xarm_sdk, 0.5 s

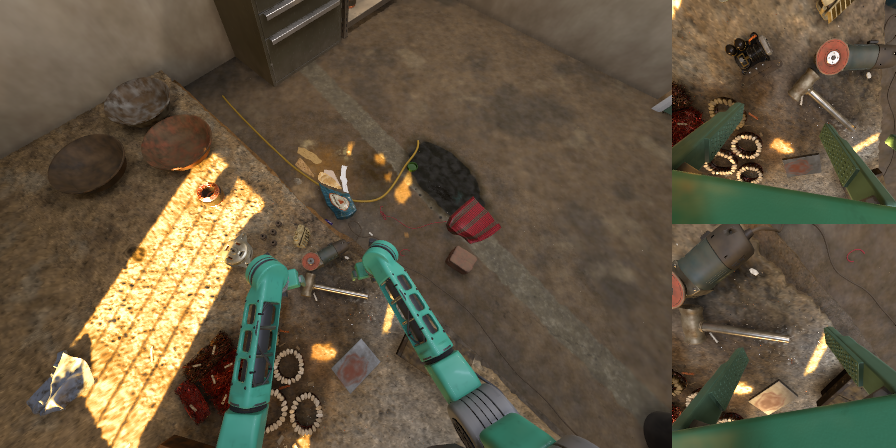R 367 -167 188, 0 0 -100, 0 -100 0, 104. L 384 122 251, 0 0 -100, 0 -100 0, 104. Camera 254 -14 1067, 35 -9 -93, -25 -97 0
right.set_servo_cartesian([367.2, -167.5, 187.6, -179.9, 0.0, 0.0])
right.set_gripper_position(850)
left.set_servo_cartesian([384.4, 122.0, 251.4, -179.9, 0.0, 0.0])
left.set_gripper_position(850)

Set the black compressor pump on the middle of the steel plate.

right.set_servo_cartesian([324.7, -236.8, 187.2, -180.0, 0.0, -13.0])
left.set_servo_cartesian([406.9, 41.5, 251.4, -180.0, 0.0, -13.0])
